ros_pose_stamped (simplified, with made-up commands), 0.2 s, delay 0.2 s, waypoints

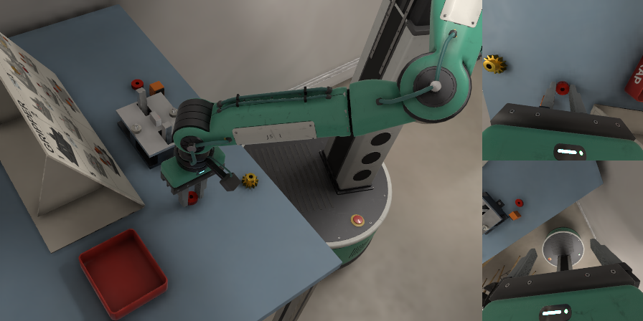R 495 -80 217, 0 0 -100, 0 -100 0, 110. L 547 399 23, 0 1 -100, 93 36 0, 26. Base. Camera 692 951 889, -24 -57 -79, -96 24 12
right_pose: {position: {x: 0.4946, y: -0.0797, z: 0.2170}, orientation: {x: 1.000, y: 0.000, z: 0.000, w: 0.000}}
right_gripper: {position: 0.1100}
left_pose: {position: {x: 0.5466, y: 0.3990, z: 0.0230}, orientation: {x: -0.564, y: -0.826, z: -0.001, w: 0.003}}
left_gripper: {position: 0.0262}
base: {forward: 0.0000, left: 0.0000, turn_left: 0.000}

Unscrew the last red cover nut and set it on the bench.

right_pose: {position: {x: 0.4947, y: -0.0806, z: 0.2167}, orientation: {x: 1.000, y: 0.000, z: 0.000, w: 0.000}}
left_pose: {position: {x: 0.5473, y: 0.3978, z: 0.0228}, orientation: {x: -0.564, y: -0.826, z: -0.001, w: 0.003}}
left_gripper: {position: 0.0402}
base: {forward: 0.0000, left: 0.0003, turn_left: -0.001}
